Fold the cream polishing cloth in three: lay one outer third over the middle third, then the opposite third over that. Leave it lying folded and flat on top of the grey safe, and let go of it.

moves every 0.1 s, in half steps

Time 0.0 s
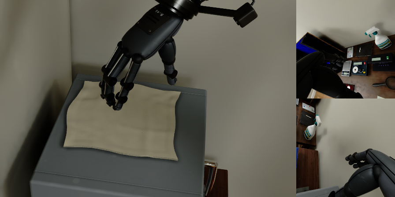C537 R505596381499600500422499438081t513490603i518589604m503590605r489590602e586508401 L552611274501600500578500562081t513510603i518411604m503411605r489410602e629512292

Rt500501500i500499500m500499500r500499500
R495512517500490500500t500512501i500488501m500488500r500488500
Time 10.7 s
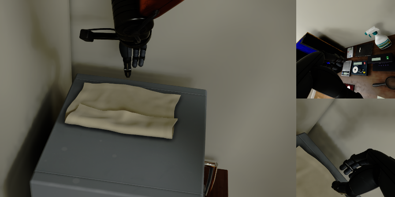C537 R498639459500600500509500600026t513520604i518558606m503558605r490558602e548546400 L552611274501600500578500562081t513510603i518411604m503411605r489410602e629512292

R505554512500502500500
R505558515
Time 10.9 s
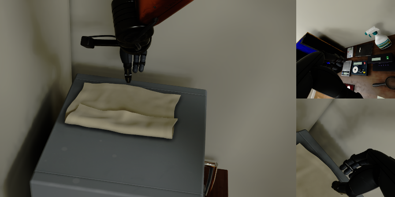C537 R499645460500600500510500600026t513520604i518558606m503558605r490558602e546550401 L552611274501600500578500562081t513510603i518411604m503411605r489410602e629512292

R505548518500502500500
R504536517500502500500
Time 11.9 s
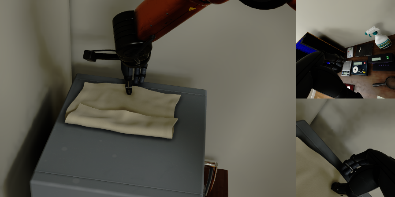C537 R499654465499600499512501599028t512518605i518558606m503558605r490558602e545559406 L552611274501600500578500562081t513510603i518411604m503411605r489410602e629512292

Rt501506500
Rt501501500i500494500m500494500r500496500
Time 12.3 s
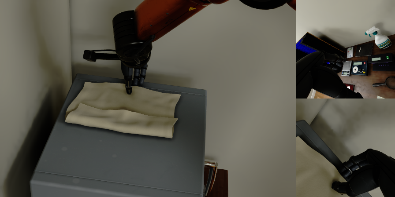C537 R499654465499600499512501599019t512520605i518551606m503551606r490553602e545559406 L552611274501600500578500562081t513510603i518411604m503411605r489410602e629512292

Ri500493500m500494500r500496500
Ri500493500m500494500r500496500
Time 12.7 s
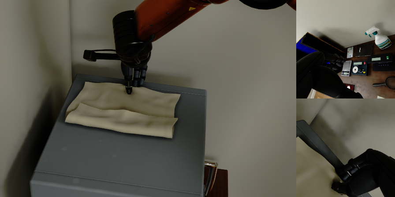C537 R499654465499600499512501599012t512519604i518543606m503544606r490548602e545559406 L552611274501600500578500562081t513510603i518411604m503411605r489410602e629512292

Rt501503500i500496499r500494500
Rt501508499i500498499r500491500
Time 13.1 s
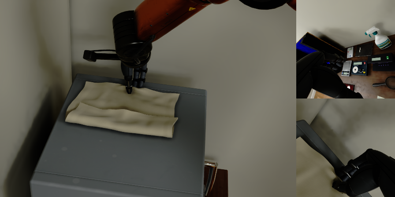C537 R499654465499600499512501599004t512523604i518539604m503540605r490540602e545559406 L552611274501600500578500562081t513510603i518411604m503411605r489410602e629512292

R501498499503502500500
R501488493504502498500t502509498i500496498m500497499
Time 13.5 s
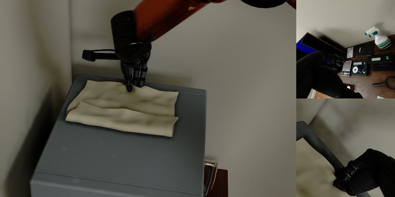C537 R499653464500600501513499599002t512524604i518538604m504539605r490538602e544557403 L552611275501600500578500562081t513510603i518411604m503411605r489410602e629512292

R497474470515500498500t501510498i499496498m500497499
R495474463518500498500
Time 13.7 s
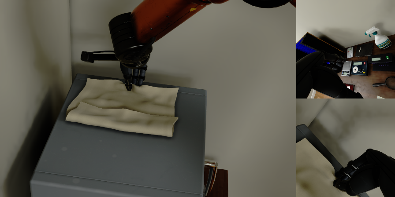C537 R499650461501600507513493599002t512524604i518538604m503539605r490538602e544555399 L552611274501600500578500562081t513510603i518411604m503411605r489410602e629512292

R494480456521500498500
R493486451520500496500t501511497m500496498
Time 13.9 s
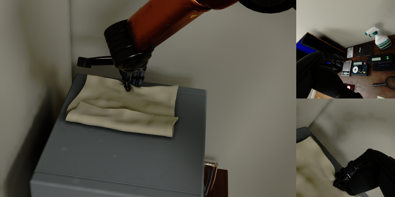C537 R498647456501599515513485598002t512524604i517538604m503539606r490538602e542554392 L552611274501600500578500562081t513510603i518411604m503411605r489410602e629512292

R493488445513500498500i500495498
R493488445
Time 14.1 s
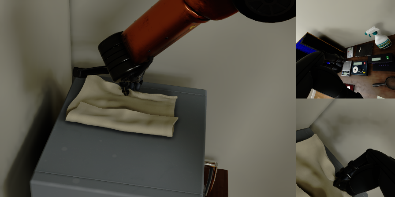C537 R497646450502598520512480597001t512525604i518538604m503539605r490538602e542554386 L552611274501600500578500562081t513510603i518411604m503411605r489410602e629512292

R494492444497500500500
R494496446490500499500
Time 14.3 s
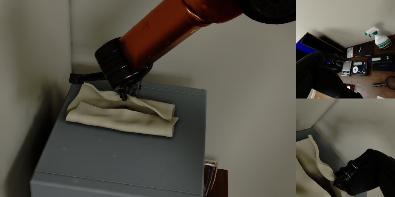C537 R497645446502598520513480597001t512525604i519538604m502538605r490538602e542552383 L552611274501600500578500562081t513510603i518411604m503411605r489410602e629512292

R495506455483500501500
R495516463479500502500
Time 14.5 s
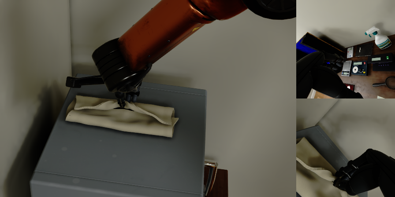C537 R496646439502599513512486598001t512525604i519538604m502538605r490538602e543551384 L552611274501600500578500562081t513510603i518411604m503411605r489410602e629512292

R497522470479500502500m501497499
R498522479485500502500
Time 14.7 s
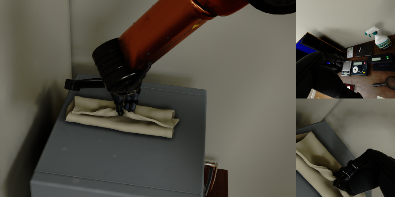C537 R495648436501600507513492599001t512525604i519538604m503538605r490538602e543550385 L552611274501600500578500562081t513510603i518411604m503411605r489410602e629512292

R499514489490500502500
hold
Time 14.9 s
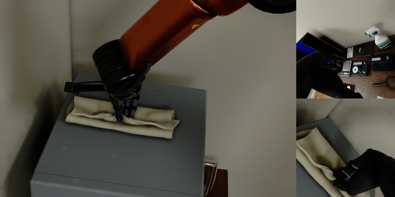C537 R495650434500600502512498599001t512525604i519538604m503538605r490538602e543550386 L552611274501600500578500562081t513510603i518411604m503411605r489410602e629512292

Ri498496498
hold
hold
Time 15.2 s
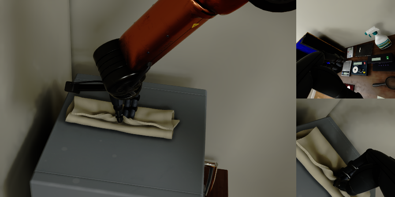C537 R495650434500600501513499599001t512524604i518538604m503538605r490538602e543550387 L552611274501600500578500562081t513510603i518411604m503411605r489410602e629512292

R500500497t501507499i500502501m500503500r499506501
R500500492t501500500i501515503m500512500r499512501
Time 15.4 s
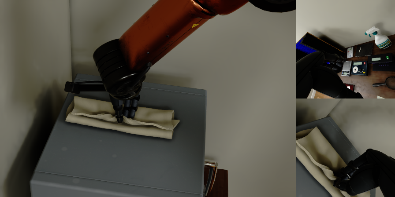C537 R495650433500600501513499599002t512525605i517539605m503540605r489541602e543550387 L552611274501600500578500562081t513510603i518411604m503411605r489410602e629512292

R499500489t501494500i501521502m500520500r499519501
R500498492t501492500i500521500m501516500r500517500
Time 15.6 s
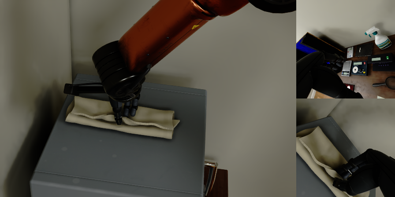C537 R495650432500600501512499599017t513522605i518552607m503552605r489553603e543550386 L552611274501600500578500562081t513510603i518411604m503411605r489410602e629512292

R500496492i500513498m501512500r501511499
R499492489t500497500i500506499m500506500r501506499
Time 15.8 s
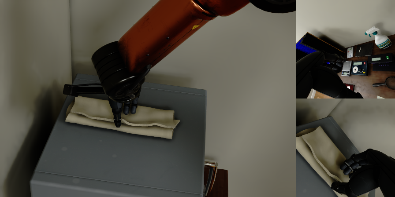C537 R495650431500600501512499599029t513518604i518560605m504559605r489559602e543550386 L552611274501600500578500562081t513510603i518411604m503411605r489410602e629512292

R498484487
R499472489
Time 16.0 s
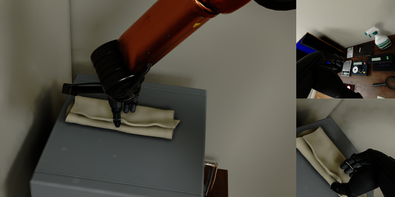C537 R495648430500600501512499599031t513518605i518561605m503561605r490561602e543549385 L552611274501600500578500562081t513510603i518411604m503411605r489410602e629512292

R505454488
R514438491
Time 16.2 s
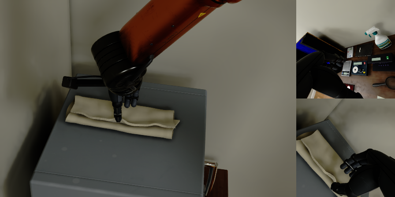C537 R495644429500600501512499599031t513517605i518561605m503561605r490561602e545545385 L552611274501600500578500562081t513510603i518411604m503411605r489410602e629512292

R526430489
R537428483
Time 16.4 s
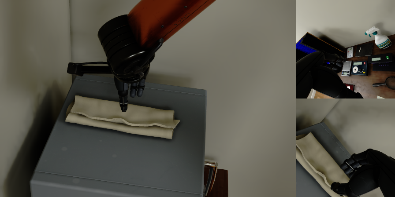C537 R499635427500600501512499599031t513517605i518561605m503561605r490561602e549538385 L552611274501600500578500562081t513510603i518411604m503411605r489410602e629512292

R548434476e543432485
R555444472e546436485
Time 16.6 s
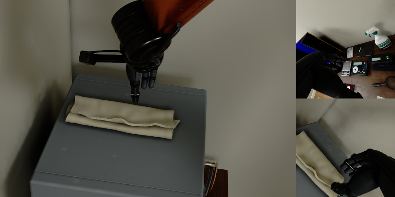C537 R504628424500600501512499599031t513517605i518561605m503561605r490561602e553530383 L552611274501600500578500562081t513510603i518411604m503411605r489410602e629512292

R558454469e549442493
R557462473501500499500e547450499
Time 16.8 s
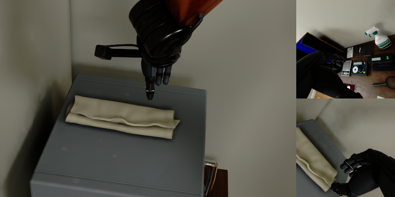C537 R511623421500600501512499599031t513517605i518561605m503561605r490561602e559524382 L552611274501600500578500562081t513510603i518411604m503411605r489410602e629512292

R535478486
R511492497
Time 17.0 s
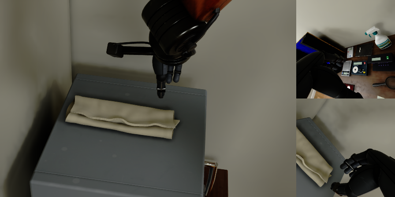C537 R514621420500600502512498599031t513517605i518561605m503561605r490561602e562520382 L552610274501600500578500562081t513510603i518411604m503411605r489410602e629512292

hold
hold
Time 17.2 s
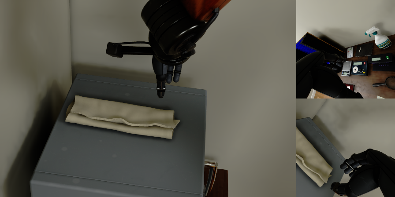C537 R514621420500600502512498599031t513517605i518561605m503561605r490561602e563520383 L552611274501600500578500562081t513510603i518411604m503411605r489410602e629512292

hold
R501498499
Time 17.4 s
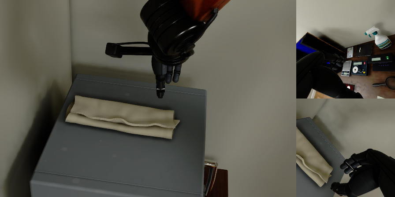C537 R514622420501600502512498599031t513517605i518561605m503561605r490561602e562520383 L552611274501600500578500562081t513510603i518411604m503411605r489410602e629512292

hold
hold
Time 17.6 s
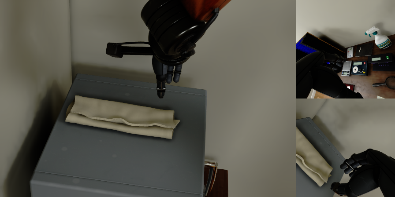C537 R514621419501600502512498599031t513517605i518561605m503561605r490561602e562520382 L552611274501600500578500562081t513510603i518411604m503411605r489410602e629512292

hold
hold
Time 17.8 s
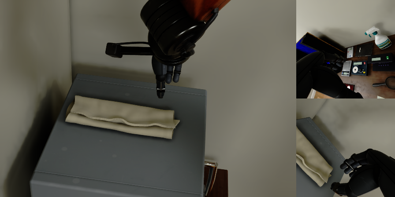C537 R514621419501600502512498599031t513517605i518561605m503561605r490561602e562520382 L552611274501600500578500562081t513510603i518411604m503411605r489410602e629512292

hold
hold
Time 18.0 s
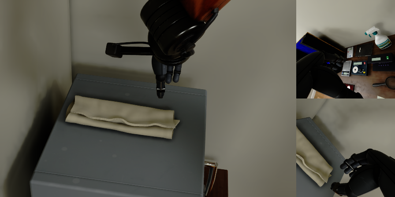C537 R514621419501600502512498599031t513517605i518561605m503561605r490561602e562520382 L552611274501600500578500562081t513510603i518411604m503411605r489410602e629512292

hold
hold
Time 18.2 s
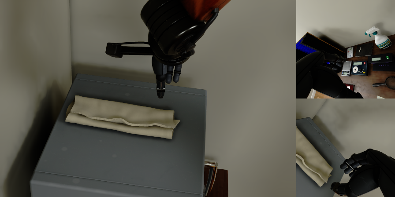C537 R514621419501600502512498599031t513517605i518561605m503561605r490561602e562520382 L552611274501600500578500562081t513510603i518411604m503411605r489410602e629512292

hold
hold
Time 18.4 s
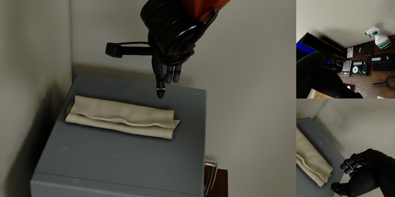C537 R514621419501600502512498599031t513517605i518561605m503561605r490561602e562520382 L552611274501600500578500562081t513510603i518411604m503411605r489410602e629512292

done
